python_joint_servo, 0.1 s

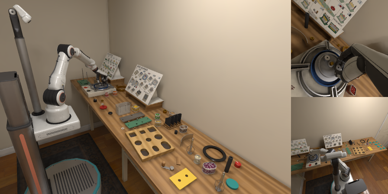R joints -47 31 89 -50 42 54, 587 477 96, -1 0 -100, 99 16 -1, 14, tips 20 47 175, 34 83 178, 9 82 178, -14 59 82, -31 58 74. Torso joints 530. Base. Camera -34 -1216 748, 54 73 -41, 82 -57 5
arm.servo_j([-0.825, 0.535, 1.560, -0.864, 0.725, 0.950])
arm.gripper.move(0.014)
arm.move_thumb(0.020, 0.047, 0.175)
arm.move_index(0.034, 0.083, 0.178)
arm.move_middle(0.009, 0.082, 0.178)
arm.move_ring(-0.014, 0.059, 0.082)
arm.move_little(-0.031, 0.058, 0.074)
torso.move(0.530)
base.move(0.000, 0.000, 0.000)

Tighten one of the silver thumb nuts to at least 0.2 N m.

arm.servo_j([-0.874, 0.595, 1.466, -0.999, 0.972, 1.158])
arm.gripper.move(0.000)
arm.move_thumb(0.024, 0.073, 0.166)
arm.move_index(0.031, 0.070, 0.172)
arm.move_middle(0.008, 0.068, 0.171)
arm.move_ring(-0.014, 0.060, 0.082)
arm.move_little(-0.030, 0.058, 0.074)
